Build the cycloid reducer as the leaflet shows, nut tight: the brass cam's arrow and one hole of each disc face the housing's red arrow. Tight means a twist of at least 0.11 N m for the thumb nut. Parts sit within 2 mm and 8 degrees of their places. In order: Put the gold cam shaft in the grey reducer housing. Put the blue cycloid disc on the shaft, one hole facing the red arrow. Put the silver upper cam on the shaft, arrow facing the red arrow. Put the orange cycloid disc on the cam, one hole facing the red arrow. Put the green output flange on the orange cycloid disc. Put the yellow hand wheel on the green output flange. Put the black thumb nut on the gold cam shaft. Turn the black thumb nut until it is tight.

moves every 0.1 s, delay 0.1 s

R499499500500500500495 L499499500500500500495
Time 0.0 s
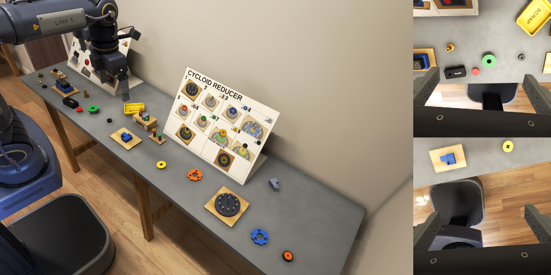C544 R439616418500600500570500429110e396550353 L390637508500600500571500429110e321554480

R499499502500501500500 L498500500500499500500
R499500506500502500490 L498501500500498500490
R500500513500505500500 L496503501500496500500
R502500522501509499496 L494506502500494500496
R504501530501513499500 L492508504500491500500
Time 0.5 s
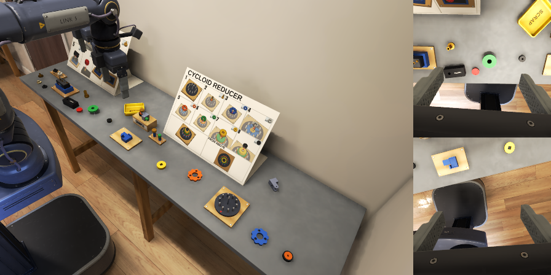C544 R439616421500600500568500426100e398550355 L389638508500600500573500431100e320554480

R505503537501515499495 L491510504500489500495
R505504541501517499500 L490512505500487500500
R505505542501518498495 L489512505500486500495
R506507541501518498500 L488512505500486500500
R508508540501518498495 L489512505500487500495
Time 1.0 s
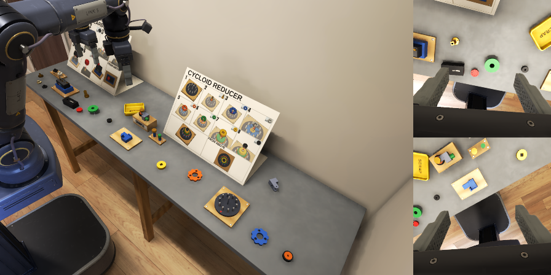C544 R442618444503600501540500408086e410552369 L384644511500600500587500451086e319554481

R509508537501518497500 L490512505500487500500
R510510536501519497495 L489513505500486500495
R510511533501519497500 L489512505501487499500
R511511531501518497496 L489512504501487500496
R512513529501517497500 L490512504500487500500
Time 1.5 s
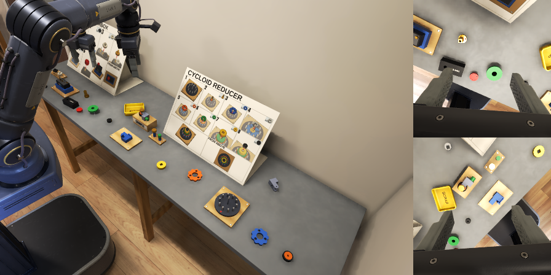C544 R447624464507600500506499400072e418557388 L379651514500600500597500474072e319554481

R512517529500518497495 L490512505500486500495
R512520528500518497500 L490512505500486500500
R512522527500518497495 L489513505500487500495
R512525526500518496500 L490513505500487500500
R513527525499518496500 L490512505500487500500
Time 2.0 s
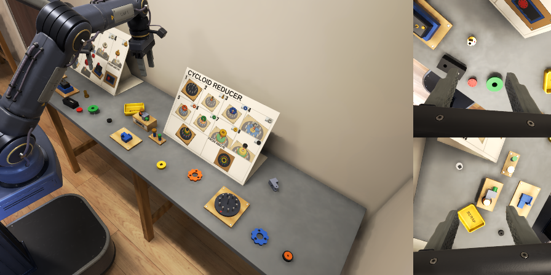C544 R454634480512599496472500404062e421565407 L373659517500600500600500500062e319554482

R513529523499518496500 L489511504500487500500
R513530522499517496500 L489511504500486500500
R512527518499515497500 L491510503500488500500
R511523513499512498503 L493508503501491500503
R508517508499509498500 L494506502501493500500
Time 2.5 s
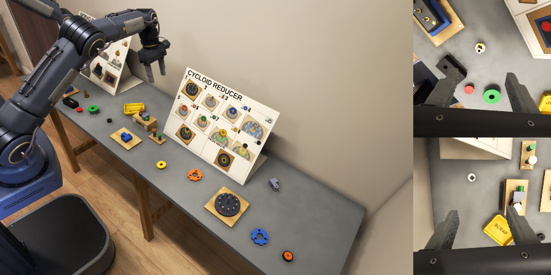C544 R460649491515598490446500416062e421580425 L369665520500600500598500522062e321555483

R505510505500506498500 L496504500500496500500
R502505502500503499495 L497502499500498500500
L499500500500499500495
R500500499
L500499499
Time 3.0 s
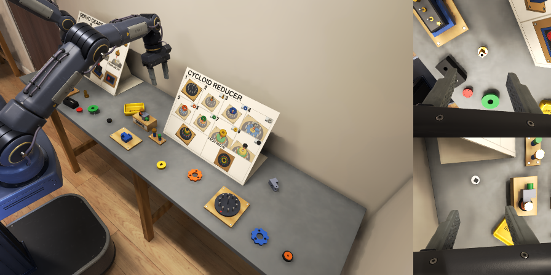C544 R462654495516598487437500422060e421586431 L367667521500600500596500529064e321555484

hold
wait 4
R499498498 L499498498
hold
R499499498
hold
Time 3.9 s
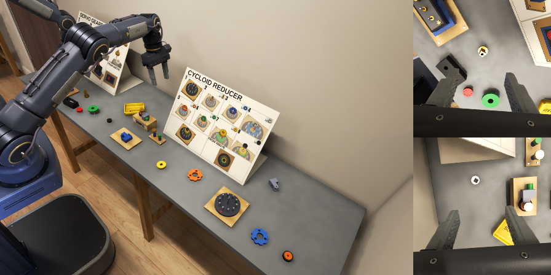C544 R462654494516598487438500422060e421586431 L367666520500600500596500529060e321555483

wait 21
R500501499500500500503 L500500499500499500497
R500503499500500500496 L500502499500497500504
R502507498 L499504499500494500500
R503511498501500500494 L499506499500491500490
R504515497 L500507499500487500500
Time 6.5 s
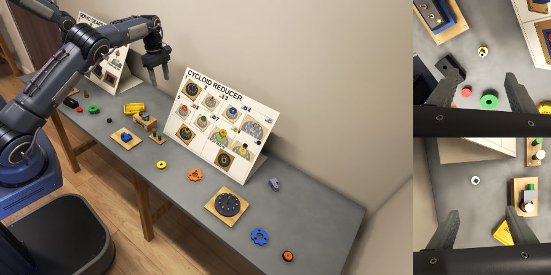C544 R463655494516598487438500422060e422587431 L367667520500600500595500532060e322556484

R504518497500500500489e508510500 L500509499500485500497
R504519497 L499510499501484500500
R505519497 L499510500501484500497
R505520497501500501495 L500510499500483500500
R505520497501500501496 L500511499500483500497
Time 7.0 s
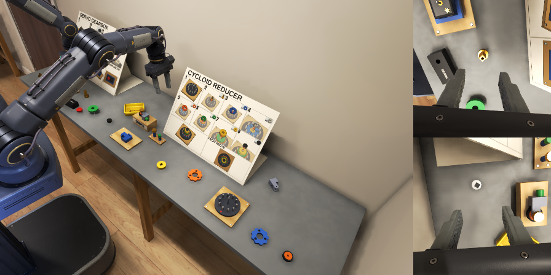C544 R466666493516598487438500422052e425591431 L367673520500600500581500558044e327557484

R506521497 L500511499500483499500
R505520498 L499511499500483499497
R505520497 L499510499500483500500
R506519497501500500496 L499510499500484500497
R506521497501500501500 L500510499500484500500
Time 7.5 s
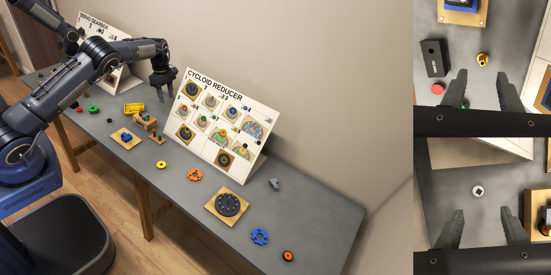C544 R469677493515598488438500422048e428596432 L366679520500600500559500581038e332559484

R506520497 L499511499500484500497
R505520497 L499510500501483500500
R505519498 L500510499501484500500
R504516498501500500500 L500508499500486500500
R503512498501500500503 L499506499500489500500
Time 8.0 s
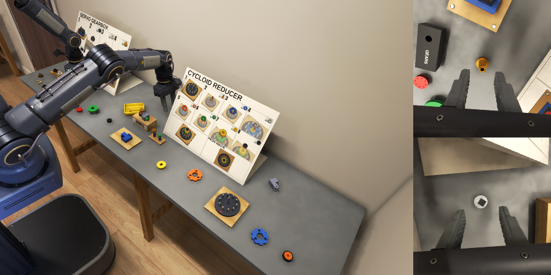C544 R472689492514598489438500422044e430603433 L366685520500600500531500595032e338562484

R502508498 L499504499500493500500
R501505498500500500500 L500502499500496500500
L500501500
R499499499500500500503
R499498500500500500495
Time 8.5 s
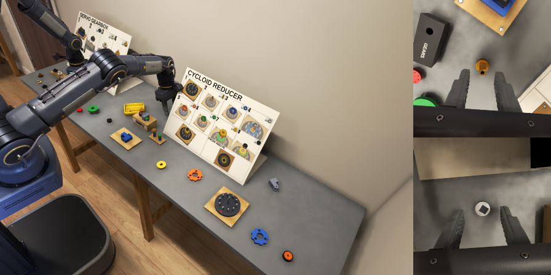C544 R473693491514598489437500422047e431606433 L367688520500600500519500598032e341564485

L499499499
hold
R499499499500500500504
hold
hold
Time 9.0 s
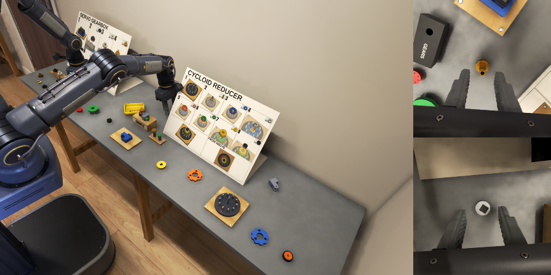C544 R473693491514598489437500422042e431606433 L366688520500600500519500598032e341564485

hold
R500500499 L499500499500500500503
hold
R500501498500500500503 L500501499500500500497
R500502498 L500503500
R500504498500500500496 L499504500500499500496
R500504499 L499505500
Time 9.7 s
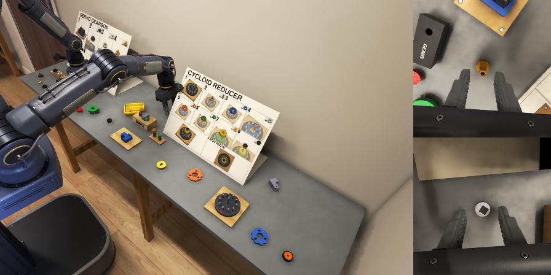C544 R473694491513598489437500422044e431606433 L366688520500600500519500598029e341564485

R500504499500500500492 L500505499501499499500
R500504498 L500505499
R500504498 L499505499500499500497
R500504498 L499505500
R500504498 L500505500
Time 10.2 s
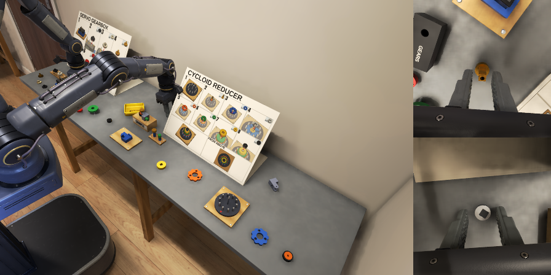C544 R474696491513598489437500422037e432608434 L366692520500600500518500598025e343566487

R500503498501500500497 L500504499
R500503499 L499504499500499500500
R500502499 L499504499
L500502500500499500503
R499500499
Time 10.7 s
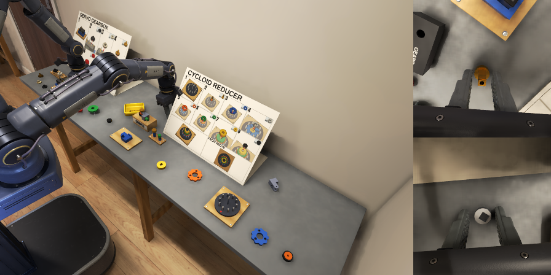C544 R474699491513599490437500422034e432609433 L366694521500600500516500599025e344568488

R499500499 L499500499
L499500499500500500496
hold
hold
L499499499501500500506
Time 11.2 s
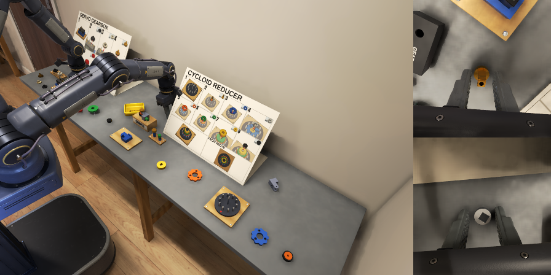C544 R474699491513599490437500422034e432609433 L366695521500600500516500599028e344568488

hold
hold
hold
R500499499500500499466 L500499500500501499476
hold
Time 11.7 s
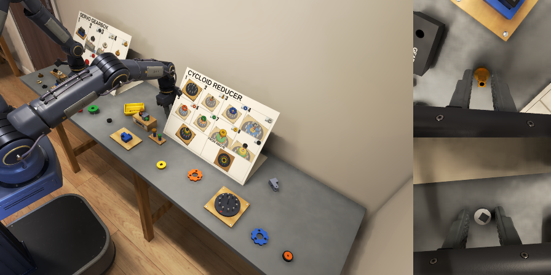C544 R474699491513599490437500422034e432609433 L366695521500600501516499599024e344568488

R499499499500500500500 L499499499500500500500
hold
hold
hold
hold
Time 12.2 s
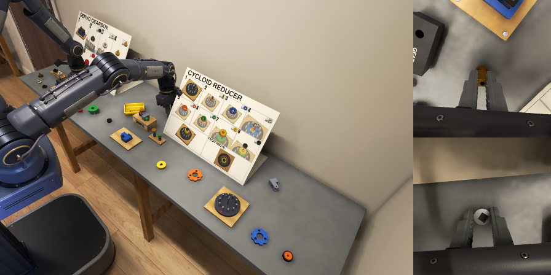C544 R474699491514599489437500422021e432609434 L366695521500600500516499599010e344568488

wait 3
R499496500 L500495499500501500500
R498491500 L500489499500503500500
R496484502 L500479498500507500500
R494478503 L500470497500511500500
R492471503 L501466497500514500500
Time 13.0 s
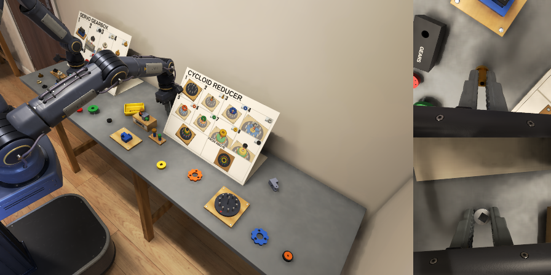C544 R473694491514599489437500422021e431607433 L367688520500600500524500597010e342565486

R492466501500499500500 L502466496500517501500
R493464498500498500500 L503473495500518501500
R493464494500498500500e498479490 L504480494499519500500
R491463489500497500500 L505484493499519500500
R488463484499495500500 L505485492500519500500
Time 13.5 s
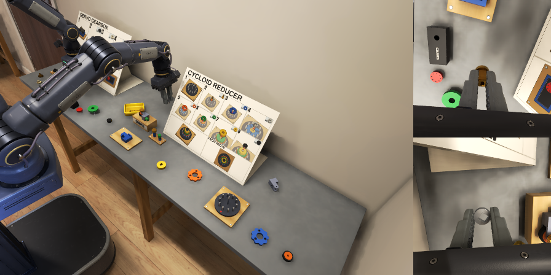C544 R470676491514598490440501420021e429595430 L368674518500600500554500584010e332557480

R485462480500493500500 L506486491500519500500
R484464476500492501500 L507487490500519500500
R484468474499492501500 L508488490500519500500
R484472472499491500500 L509488489500519500500
R485477472500491500500 L509489489500519500500
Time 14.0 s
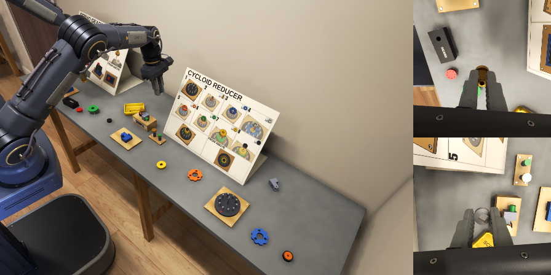C544 R462658479515598492451500413021e426576416 L373667514500600500580500560010e327555478

R487482473500492501500 L510489488500518499500
R489489473500492501500 L511490486500519500500
R491495473500493500500e499486475 L512491485500519500500e499499501
R494497472499493500500 L513492484500518500500
R497497470500493500500 L513492484500519500500
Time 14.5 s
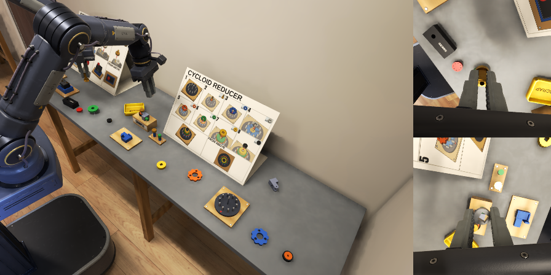C544 R457651464517598494465500406021e422564400 L379662507500600500596500528010e326554477

R499497469500494500500 L514493483500519500500
R501497466500494500500 L514493482500519500500
R503497464500493500500 L515494481500519500500
R504497462500493500500 L516495480500518499500
R506498461499494500500 L517495480500518499500
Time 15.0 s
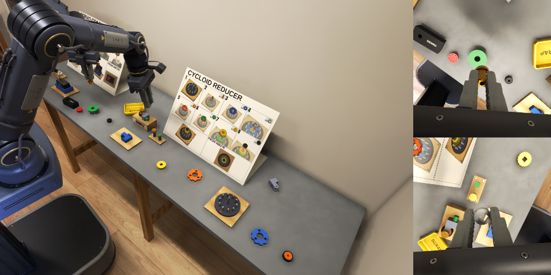C544 R458650448517598497477501403021e420558385 L387659498500600500600500496010e327554476

R508498461499494500500 L518495480500519500500
R510498459500493500500 L520496478500519500500
R511499458500493500500 L520497476499519500500
R512499457500494500500 L519497476499519500500
R512498458499495500500 L519498478500517500500
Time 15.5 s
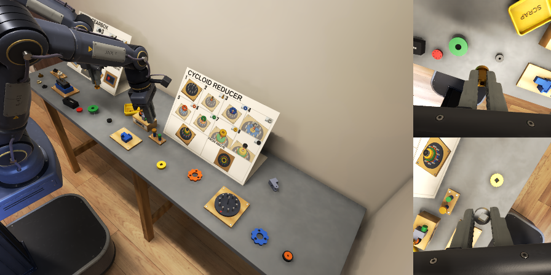C544 R464650424517598499490500400021e414554370 L399657486500600500591500458010e333555475

R511497463499495500500 L517499480500515500500
R510498470500496500500 L514499484500512499500
R507498480500497500500 L509499489500508499500
R503499488 L505499493500505499500
R501499494
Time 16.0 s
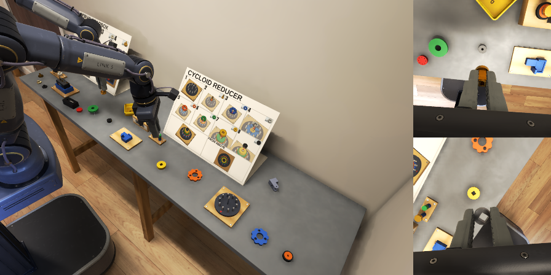C544 R470649408517599500498500400021e410553362 L407656477500600500579500438010e339557473

hold
L499499500500500500500
hold
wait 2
R498499501
L498500501
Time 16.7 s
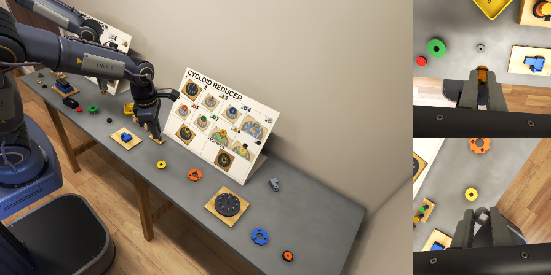C544 R471649407517599500498500400021e409553362 L407656477500600500578500437010e340557473

R498499501
hold
L498499500
hold
B500498500
B501493500
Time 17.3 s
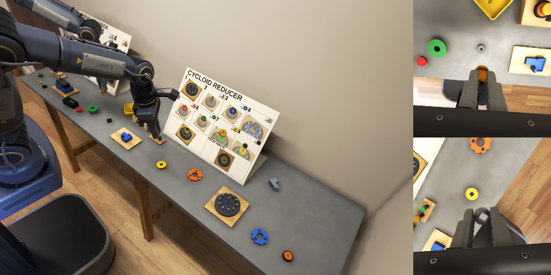C544 R470649408517599500498500400021e409553362 L407657477500600500578500438010e340557473

B502486500
B503478500
B504471500
B505464500
B505458500
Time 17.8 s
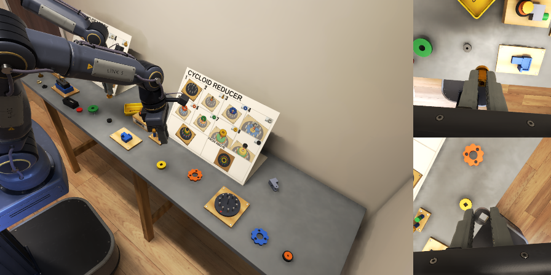C544 R479649401517599499498500400021e417553356 L416657471500600500578500438010e347557467

B506451500
B507446500
B508440500
B508438500
B509434500
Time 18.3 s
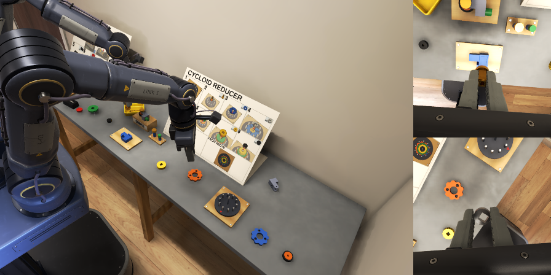C544 R499649385517599499498500400021e439553340 L436657455500600500578500437010e369557451

B509432500
B509429500
B509430500
B509430500
B509430500
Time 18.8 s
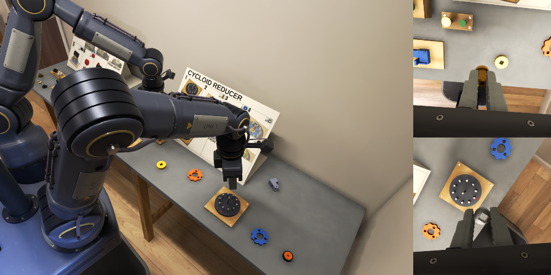C544 R532649360517599500498500400021e468553317 L469657429500600500578500438010e398557428

B509430500
B509432500
B509435500
B508440500
B507446500
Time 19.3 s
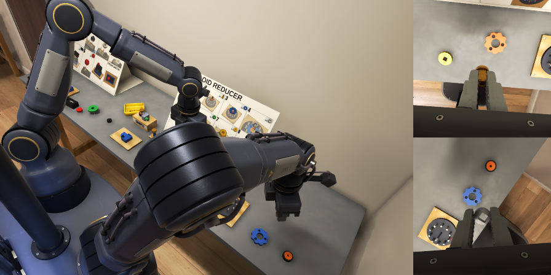C544 R559649339517599500498500400021e498553294 L496657409500600500578500438010e428557405

B506451500
B506456500
B505463500
B504470500
B503478500
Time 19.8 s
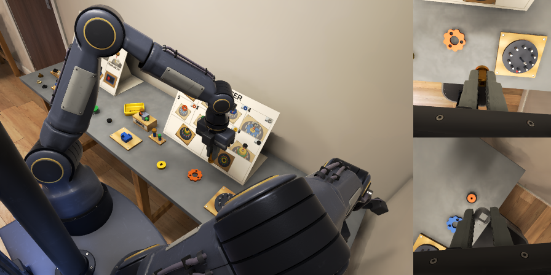C544 R581649323517599500498500400021e518553278 L517657392500600500578500438010e448557389

B502485500
B501492500
hold
hold
hold
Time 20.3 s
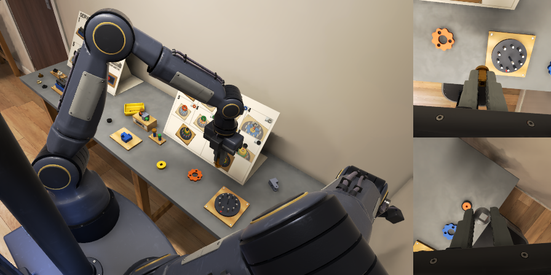C544 R585649319517599500498500400021e524553274 L521657389500600500578500438010e454557385

hold
hold
hold
hold
L500501498
L502504496
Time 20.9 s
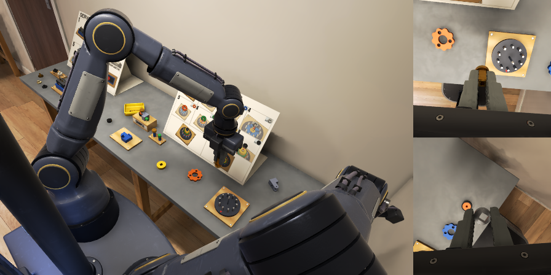C544 R585649319517599500498500400021e524553274 L522657389500600500578500438010e454557385

L506509493
L509513490
L511516487
L512518486
L512519485
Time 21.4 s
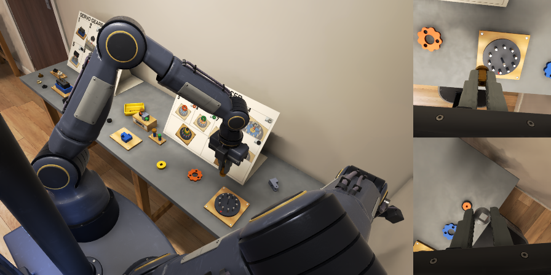C544 R585649319517599500498500400021e524553274 L527663384500600500578500438010e460560383

L512518485
L511517486
L509515488
L507510491
L504506495
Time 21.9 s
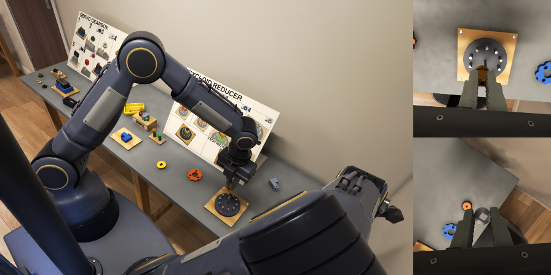C544 R585649319517599500498500400021e524553274 L533673377500600500578500438010e470566380

L501502498
hold
hold
L497503499500501500500
L495507497
L494509496
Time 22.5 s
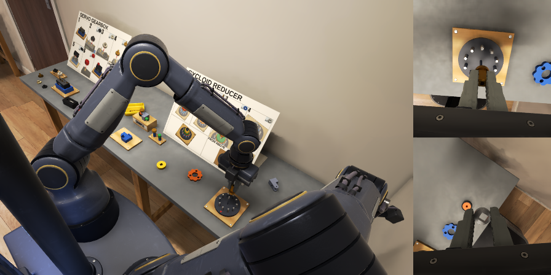C544 R585649319517599500498500400021e524553274 L534675376500600500578500437010e472567379

L494508497
L496505498
hold
hold
hold
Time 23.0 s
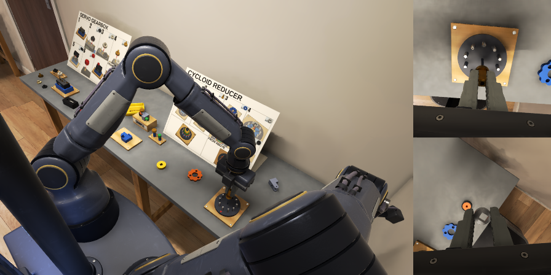C544 R585649319517599500498500400021e524553274 L532678374500600500578500437010e473568378

hold
L499500500
L499501500
L499502500
L498503500
L498505500
L499505500
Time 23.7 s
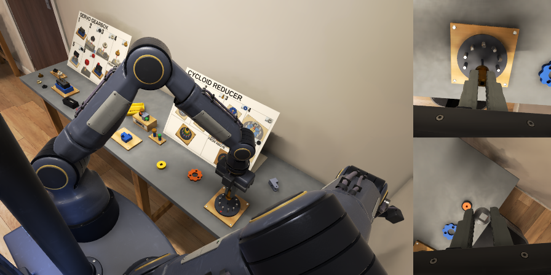C544 R585649319517599500498500400021e524553274 L532679374500600500578500437010e474569378

L499505500
L499505500
L498505500
L498505500
L499505500
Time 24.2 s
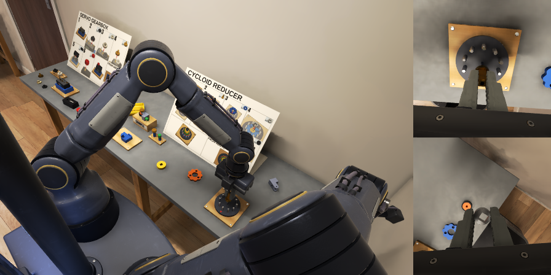C544 R585649319517599500498500400021e524553274 L532683374500600500578500437010e475570378

L499505500
L499505500
L498505500
L498505500
L498505500
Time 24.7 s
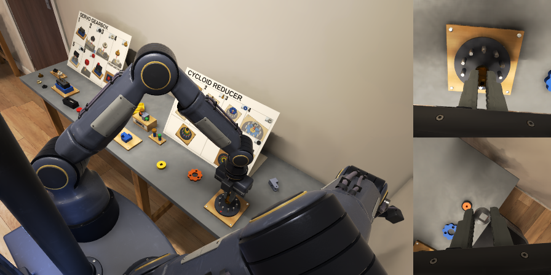C544 R585649319517599500498500400021e524553274 L532686374500600500578500437010e477572379

L498505500
L498505500
L498505500
L498505500
L498504500
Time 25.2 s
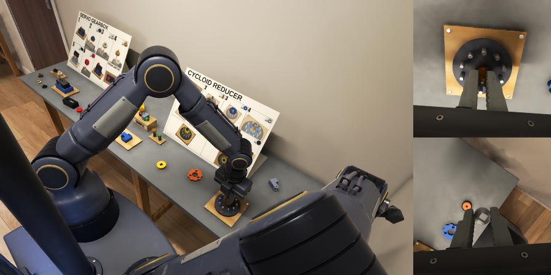C544 R585649319517599500498500400021e524553274 L532689374500600500578500437010e478573379

L498503500
L498502500
L498502500
L499499500
hold
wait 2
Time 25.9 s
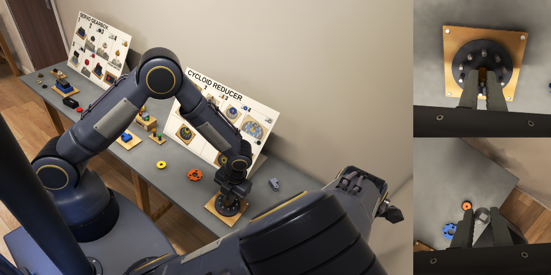C544 R585649319517599500498500400021e524553274 L532690374500600500578500437010e479574379

hold
hold
L498499500500500500514
L498499500500500500511
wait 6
L499497500
L499492500
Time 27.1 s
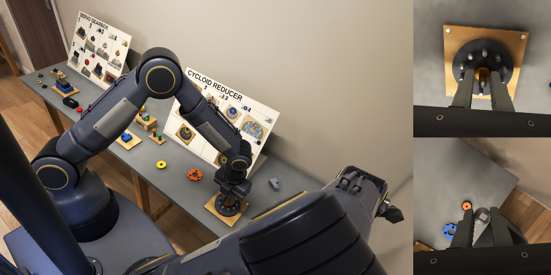C544 R585649319517599500498500400021e524553274 L532690374500600500578500437021e479574379

L499486500
L499482499
L500482498
L502483497500501500508
L508488490500505500500
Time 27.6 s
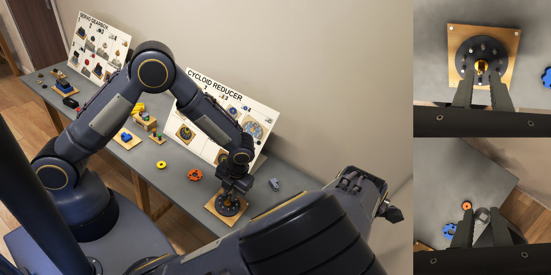C544 R585649319517599500498500400021e524553274 L533682374500600500577500437021e476570378

L516491482500509500517
L520494476500512500500
L521497475500513500525
L520499477500512500500
L518502478500512500509
